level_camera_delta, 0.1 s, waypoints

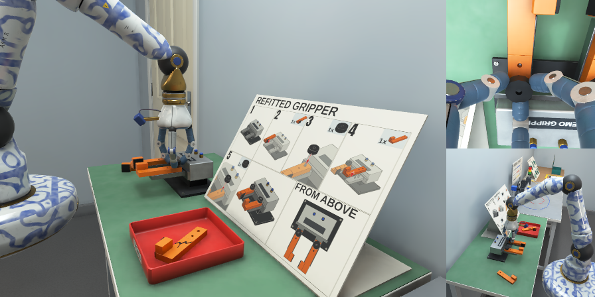R -121 224 749, 0 100 0, -1 0 100, 22, tips 0 -22 146, 16 10 146, -15 9 146. Base. Camera 1165, 1 24 97, 100 -2 0

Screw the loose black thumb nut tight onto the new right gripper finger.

R498499500500559500485t500509496i490494495m513493493 B500500500
